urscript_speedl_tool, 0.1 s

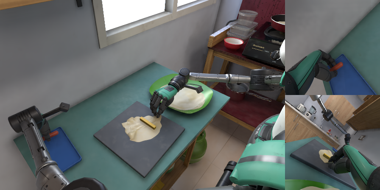R 70 577 554, -41 79 -45, -53 -61 -58, 0, tips 15 40 124, 21 53 126, 4 52 125, -13 47 121, -28 49 109. L -360 563 429, 0 100 0, 57 0 -82, 13, tips 15 -32 125, 24 -60 125, 7 -60 126, -10 -41 60, -21 -41 54. Base. Camera 611, 0 65 76, 100 0 0

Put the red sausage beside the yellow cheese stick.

speedl(in_tool([0.000, 0.000, 0.000, 0.00, 0.00, 0.00]), a=5) # right
rq_move(255) # right
set_thumb([0.000, 0.000, 0.000]) # right
set_index([0.000, 0.000, 0.000]) # right
set_middle([0.000, 0.000, 0.000]) # right
set_ring([0.000, 0.000, 0.000]) # right
set_little([0.000, 0.000, 0.000]) # right
speedl(in_tool([0.000, 0.000, 0.000, 0.00, 0.00, 0.00]), a=5) # left
rq_move(255) # left
set_thumb([0.000, 0.000, 0.000]) # left
set_index([0.000, 0.000, 0.000]) # left
set_middle([0.000, 0.000, 0.000]) # left
set_ring([0.000, 0.000, 0.000]) # left
set_little([0.000, 0.000, 0.000]) # left
set_base([0.000, 0.000, 0.00])
